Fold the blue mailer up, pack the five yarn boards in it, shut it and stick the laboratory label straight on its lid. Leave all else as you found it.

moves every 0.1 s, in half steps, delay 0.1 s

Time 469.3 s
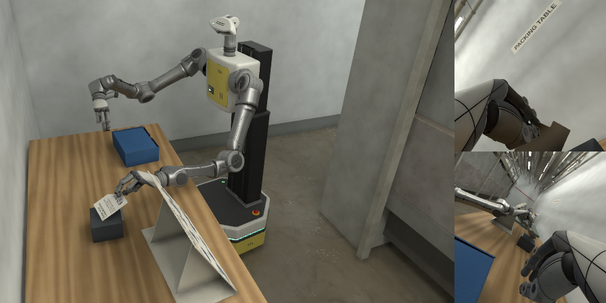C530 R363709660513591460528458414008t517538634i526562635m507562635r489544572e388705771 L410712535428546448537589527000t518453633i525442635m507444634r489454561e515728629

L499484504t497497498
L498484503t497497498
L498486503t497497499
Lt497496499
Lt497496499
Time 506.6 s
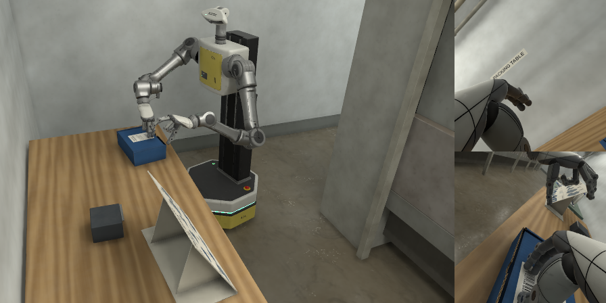C530 R409726687494600497539499408034t514526634i526576635m507576635r489544571e385703793 L432702636430560461552580530099t509507634i525391635m507391635r489456571e546735700

R500482503500500497500t502510500i500490500m500490500
R500488503501500498500t501507500i500489500m500490500
R499496502503500497500t500504499i500498500m500498500
R500502500t500499500i500499500m500499500
R499502502t500502500i500498500m500498500
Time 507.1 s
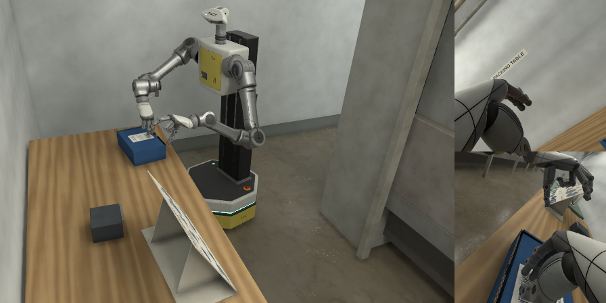C530 R409724687497600498539499408012t516537634i526565635m507565635r489544571e385701792 L433701636430560461552580530099t509507634i525391635m507391635r489456571e546735700

R500504503t500503499m500497499 L500498503
R500506503t500501500i500499500m500499500
Ri500499500
R500502503t500504499i499497499m500498499r500500499
Rt500500501i500499500m500499500r500499500
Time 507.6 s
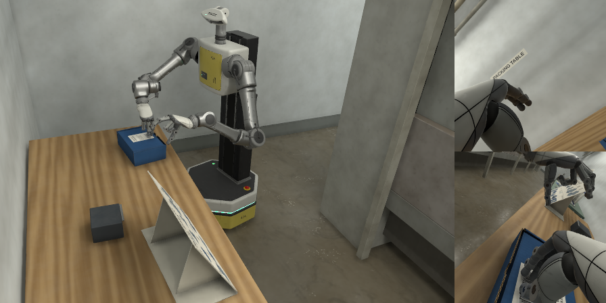C530 R409726687497600498539499408009t516537634i526563635m507563635r489544571e385702792 L432701636430560461552580530099t509507634i525391635m507391635r489456571e546735700

R500498503t500501500i500499500
Rt500504499i500498500m500498500r500500499
Rt500501500i500501500m500500501r500501500
Rt500499500r500500501
R499498504m500501500r500500501
hold
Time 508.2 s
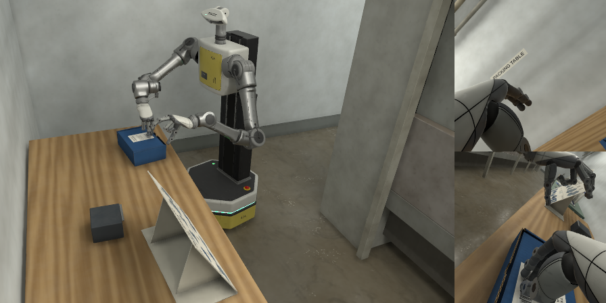C530 R409726687497600498539499408005t517540634i525562635m507562636r489544571e385702792 L432701636430560461552580530099t509507634i525391635m507391635r489456571e546735700

hold
hold
R499500502
R499506502
R502510501
R500508503
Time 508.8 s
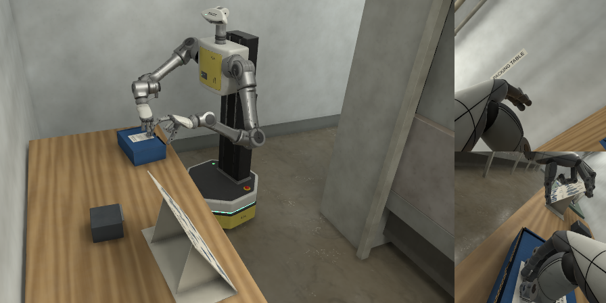C530 R408727687497600498539499408007t517539634i525562635m507562635r489543571e385702792 L432701636430560461552580530099t509507634i525391635m507391635r489456571e546735700

R500508503
Rt500500501
hold
R496506499
R491506495
R485506493
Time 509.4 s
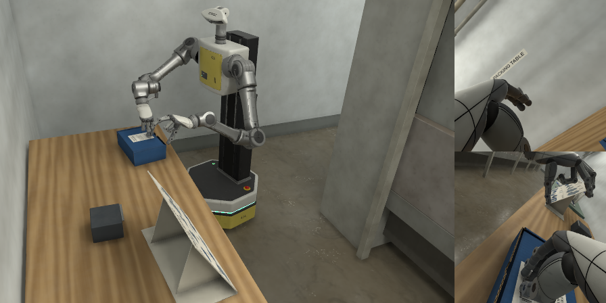C530 R408726687497600498539499408007t517539634i525562635m507562635r489543571e385702792 L433701636430560461552580530099t509507634i525391635m507391635r489456571e546735700

R484506492
R481504492
R482504490t500497500
R482504490t499497501
R482504490t499496501
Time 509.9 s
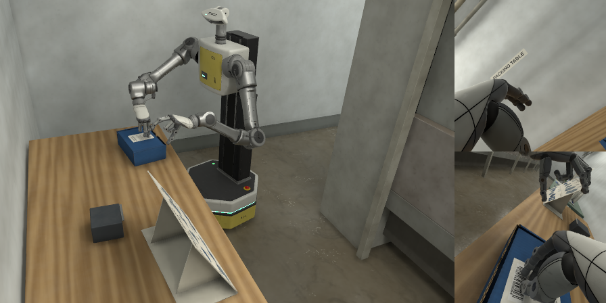C530 R405726684497600498539499408005t517541634i525562635m507562635r489543571e385700790 L433701636430560461552580530099t509507634i525391635m507391635r489456571e546735700

R481504492
R481504492t499496501
R481504492
R479504491t499496501
R479504491t499496501
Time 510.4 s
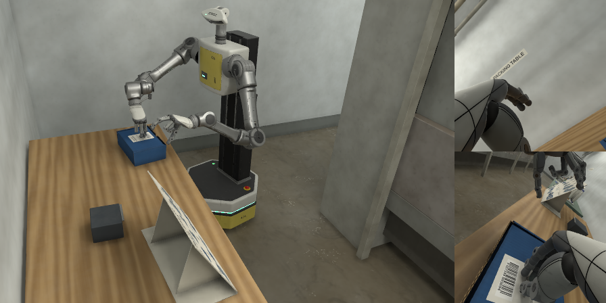C530 R400726681497600498539499408006t517540634i525562635m507562635r489543571e385697788 L433701636430560461552580530099t509507634i525391635m507391635r489456571e546735700

R481504492
R481504492t499496501
R479504491
R480504489
R482504490
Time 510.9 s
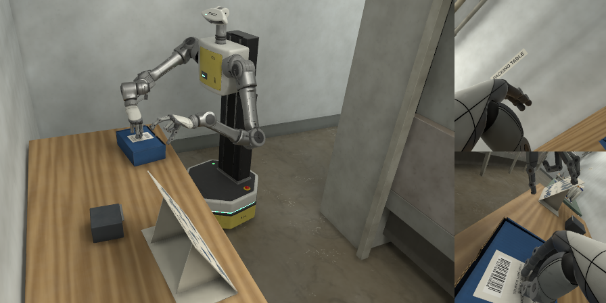C530 R396726678497600498539499408007t517539634i525562635m507562635r489543571e386695786 L433701636430560461552580530099t509507634i525391635m507391635r489456571e546735700

R484504492
R484504495
R485504496
R490504497
hold
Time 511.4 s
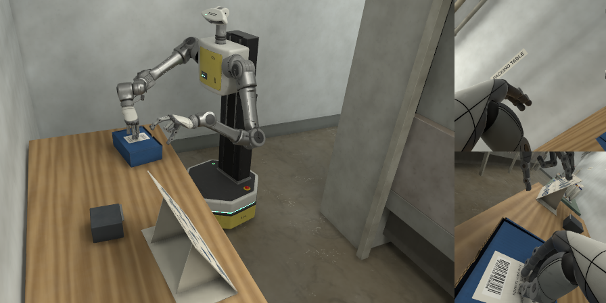C530 R392726676497600498539499408008t516538635i525562635m507562635r489543571e386692784 L433701636430560461552580530099t509507634i525391635m507391635r489456571e546735700

Rt500498500
Rt500499500
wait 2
R499494504
R499488504t500501500
R494484501
R490484497503500503500
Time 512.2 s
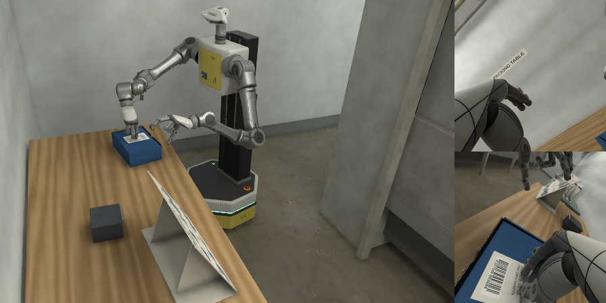C530 R392725675497600498539499408009t516537635i525562635m507562635r489543571e386692784 L432702636430560461552580530099t509507634i525391635m507391635r489456571e546735700

R479490491t500501500
R475496487503500503500
R478504489
R487508494
R497512500
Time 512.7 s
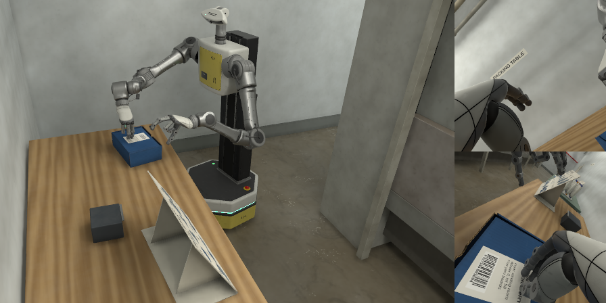C530 R386724672496600501539502408007t517539635i525562635m507562635r489543571e388686779 L432702636430560461552580530099t509507634i525391635m507391635r489456571e546735700

R500512503
R502508504
R500508503
hold
hold
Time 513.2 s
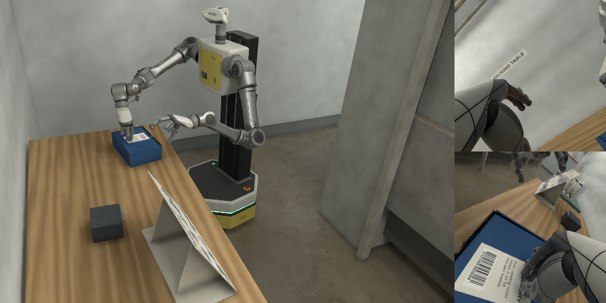C530 R386726672495600500539502408007t517539635i525562635m507562635r489543571e388687779 L433701636430560461552580530099t509507634i525391635m507391635r489456571e546735700

hold
hold
Ri501501501
Rt500501499
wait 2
R501494506t500498500i501505501m500502500
R499476507t499494500i501510501m500506500
R498456509497500500500t499491500i500513500m500509500
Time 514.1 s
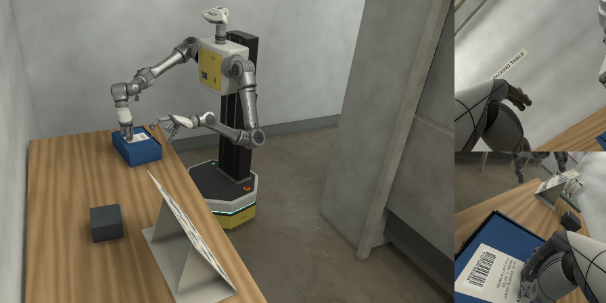C530 R386725672496600500539502408009t517538634i526563636m507563635r489543571e388687779 L432702636430560461552580530099t509507634i525391635m507391635r489456571e546735700

R497446513496502499500t498490500i499510499m500510500
R493446525490502497500t498489500i499509499m500511500
R487450538485504493500t498489500i500509500m500511500
R481454552484506492500t498489500i500510500m500511500
R479458560484506492500t498489500i500510500m500510500
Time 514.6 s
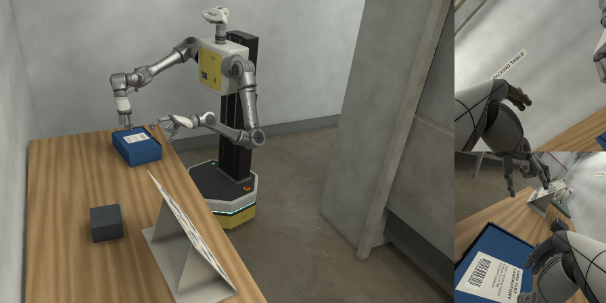C530 R384712677498600492537493407042t514522634i526580635m507580635r489543571e382687785 L432701636430560461552580530099t509507634i525391635m507391635r489456571e546735700

R478464565484506492500t498489500i500510500m500510500
R478470565482506490500t498489500i500511500m500511500
R479476563484506492500t498489500i500511500m500511500
R482482563485504493500t498489500i500511500m500511500
R483482561485504493500t498490500i500510500m500511500
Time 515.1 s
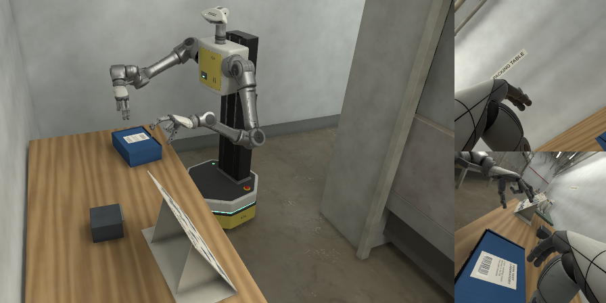C530 R379705691503597478531478408073t511506634i526596635m507596635r489543571e374696804 L432701636430560461552580530099t509507634i525391635m507391635r489456571e546735700

R483480561484504492500t499491499i500509500m500509500
R485480563484506492500t499494500
R487484567485506493500
R486486568486504491500
R484488567486504491500
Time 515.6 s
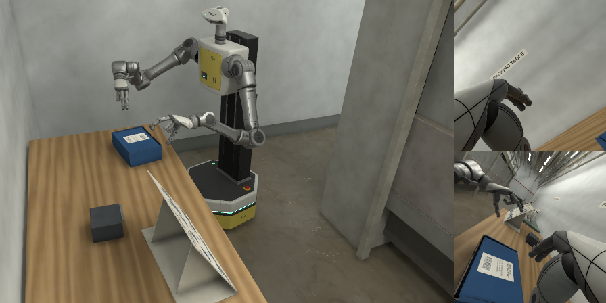C530 R375700708507592462524461411099t509493634i526609635m507608635r489543571e372706822 L432701636430560461552580530099t509507634i525391635m507391635r489456571e546735700

R485492563487504494500
R489496558488504496500
R493498546491502495500
R495500535494502495500
R498500519
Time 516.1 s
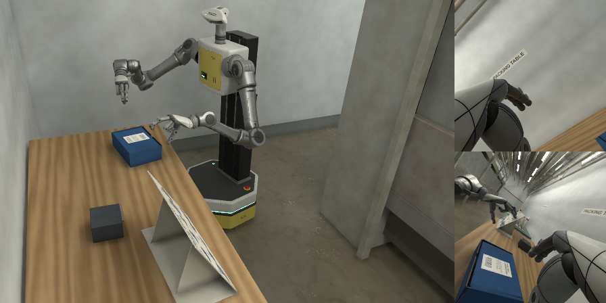C530 R372698722510587452519451415099t509493634i526608635m507608635r489543571e373712838 L432701636430560461552580530099t509507634i525391635m507391635r489456571e546735700

hold
hold
hold
hold
hold
